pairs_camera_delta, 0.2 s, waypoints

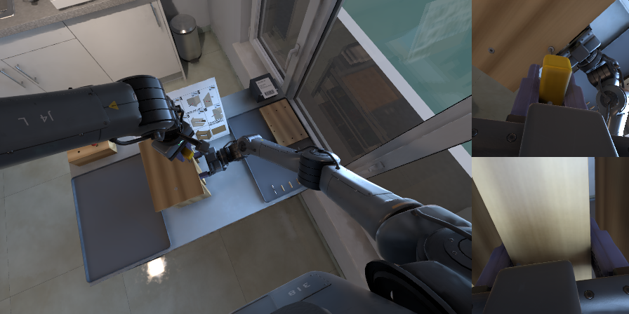R -183 48 797, -93 34 -12, -36 -88 31, 74. L -154 -13 596, 0 33 94, 57 -78 27, 26. Base. Camera 965, 0 -33 -94

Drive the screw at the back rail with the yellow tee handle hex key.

R: position x=+1 y=+2 z=-1 rotation rx=+0.0 ry=-0.5 rz=-1.5 grip=-10 | L: position x=+0 y=+0 z=-3 grip=-26 | base forward=+0 left=+0 turn_left=+0.0
